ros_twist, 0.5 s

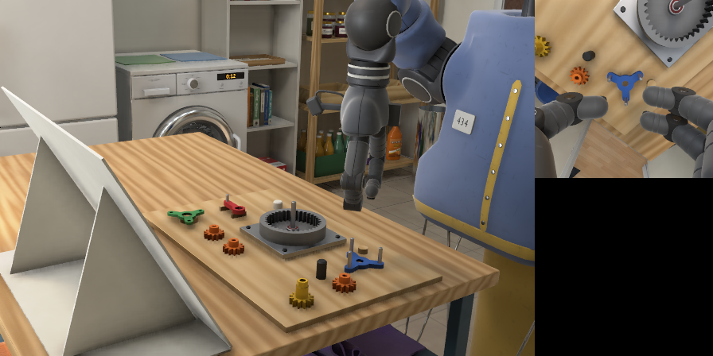R 609 171 114, 0 0 -100, -74 -67 0, 34, tips 0 -28 157, 15 28 159, -15 29 159. Camera 1212 892 450, -50 -81 -31, -86 51 3

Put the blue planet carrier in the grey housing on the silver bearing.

twist: {linear: {x: -0.008, y: 0.035, z: -0.035}, angular: {x: 0.02, y: -0.02, z: 0.06}}
gripper: {position: 0.029}
thumb: {thumb_x: 0.000, thumb_y: 0.003, thumb_z: 0.000}
index: {index_x: 0.000, index_y: -0.006, index_z: -0.001}
middle: {middle_x: 0.000, middle_y: -0.005, middle_z: -0.001}
